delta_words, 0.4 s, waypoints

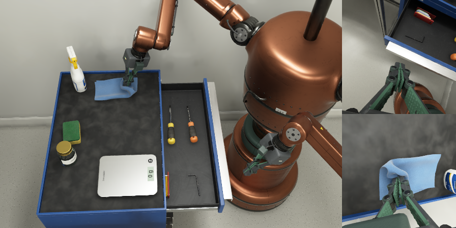R -164 1226 1055, -31 95 -5, -89 -31 -34, 2. L 314 1206 617, -42 90 -10, -23 0 97, 0. Camera 1369, 2 81 59, 100 -2 0

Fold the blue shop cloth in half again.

R left 13 down 11 near 6 tipaway 3 ccw 5 tipright 6 close 2 L right 0
